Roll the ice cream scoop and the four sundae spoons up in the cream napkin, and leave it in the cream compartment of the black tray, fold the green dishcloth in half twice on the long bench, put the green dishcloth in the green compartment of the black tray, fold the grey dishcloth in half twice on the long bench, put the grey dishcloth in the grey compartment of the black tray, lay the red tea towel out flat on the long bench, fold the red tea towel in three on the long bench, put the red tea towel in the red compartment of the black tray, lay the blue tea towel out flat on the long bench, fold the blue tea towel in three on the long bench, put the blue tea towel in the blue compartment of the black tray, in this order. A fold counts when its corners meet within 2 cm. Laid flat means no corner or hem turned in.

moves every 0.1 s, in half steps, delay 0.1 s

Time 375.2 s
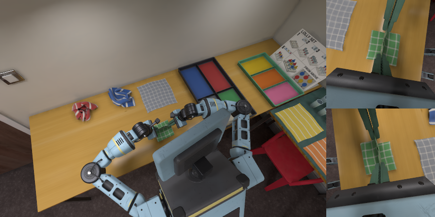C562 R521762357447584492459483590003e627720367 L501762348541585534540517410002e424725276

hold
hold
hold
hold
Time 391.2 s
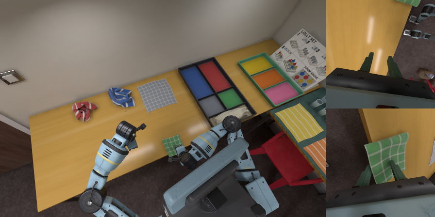C562 R534781320478584550466445577050e604718340 L466735316500600500540500408040e435703250

R499480502
R500480500500500500496
R498482499
R497484497500500500494
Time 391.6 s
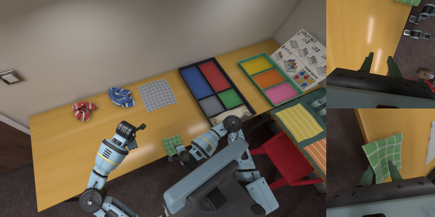C562 R533777321478583551466445576042e604716340 L466735316500600500540500408040e435703250

hold
R501498498500500500494
R503502499
R503504499500500500494
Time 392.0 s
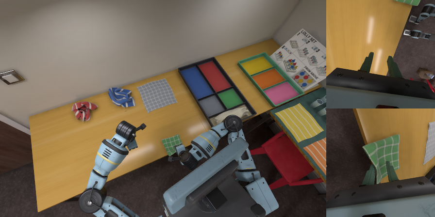C562 R533775321478583551466445576030e604714340 L466735316500600500540500408040e435703250

R503506497
R501504496500500500494
R501504496
R501504496500500500494
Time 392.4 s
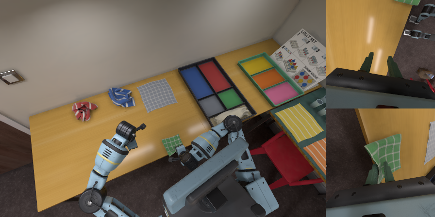C562 R534776320478583551466445576018e604715340 L466735316500600500540500408040e435703250

R502504494
R502502494500500500496
R502502494
R502502494500500500497
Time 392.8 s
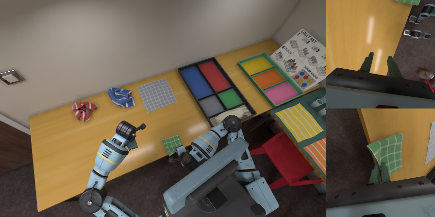C562 R534777319478583551466445576006e604715340 L466735316500600500540500408040e435703250

R502504494
R501504496
R503504499
R503504499500500500497
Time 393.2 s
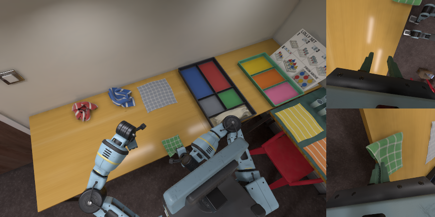C562 R534777318478583551467444576003e603716340 L466735316500600500540500408040e435703250

hold
hold
R499494504
R497482507
